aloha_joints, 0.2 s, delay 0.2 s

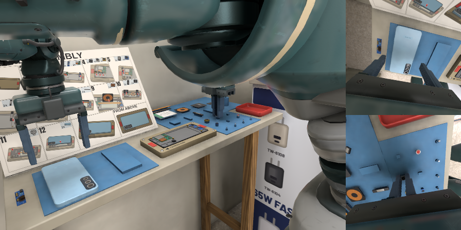R joints 74 47 -87 115 -104 87 -22, 396 -170 20, 0 0 -100, -100 -1 0, 11. L joints 86 79 -92 122 -94 86 43, 362 341 74, 0 0 -100, 1 -100 0, 92. Torso joints 381. Base. Camera -116 395 271, 77 -56 -31, -60 -80 -6
[1.501, 1.376, -1.603, 2.125, -1.639, 1.494, 0.758, 0.83, 1.287, 0.813, -1.518, 2.009, -1.815, 1.516, -0.383, 0.10, 0.381, 0.000, 0.000, 0.000]

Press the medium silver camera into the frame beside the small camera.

[1.501, 1.377, -1.603, 2.124, -1.639, 1.494, 0.757, 0.83, 1.302, 0.807, -1.507, 2.019, -1.796, 1.535, -0.370, 0.08, 0.381, 0.000, 0.000, 0.000]
